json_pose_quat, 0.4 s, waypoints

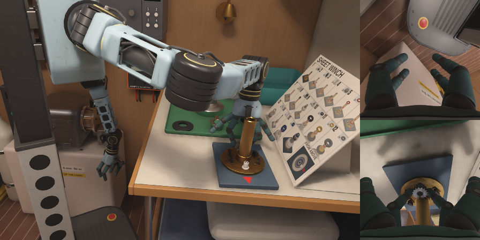R 441 -382 933, -9 -10 -99, 78 -63 0, 112, tips 19 -92 115, 19 92 115, -19 21 133, -19 -22 134. L 158 202 463, -20 2 -98, -90 -40 17, 46, tips 19 31 131, 19 -31 131, -19 -31 131, -19 31 131. Base. Camera -74 -879 1358, 45 76 -47, 87 -48 5
{"right": {"position": [0.441, -0.382, 0.933], "rotation": [0.027, 0.900, 0.430, -0.062], "gripper": 0.112, "thumb": [0.019, -0.092, 0.115], "index": [0.019, 0.092, 0.115], "middle": [-0.019, 0.021, 0.133], "ring": [-0.019, -0.022, 0.134]}, "left": {"position": [0.158, 0.202, 0.463], "rotation": [0.046, 0.831, -0.547, -0.089], "gripper": 0.046, "thumb": [0.019, 0.031, 0.131], "index": [0.019, -0.031, 0.131], "middle": [-0.019, -0.031, 0.131], "ring": [-0.019, 0.031, 0.131]}, "base": [0.000, 0.000, 0.000]}

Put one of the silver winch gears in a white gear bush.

{"right": {"position": [0.440, -0.382, 0.925], "rotation": [0.026, 0.900, 0.430, -0.062], "middle": [-0.019, 0.017, 0.131], "ring": [-0.019, -0.017, 0.132]}, "left": {"position": [0.159, 0.202, 0.463], "gripper": 0.047, "index": [0.019, -0.031, 0.132], "middle": [-0.019, -0.031, 0.132], "ring": [-0.019, 0.032, 0.132]}, "base": [0.000, 0.000, 0.001]}
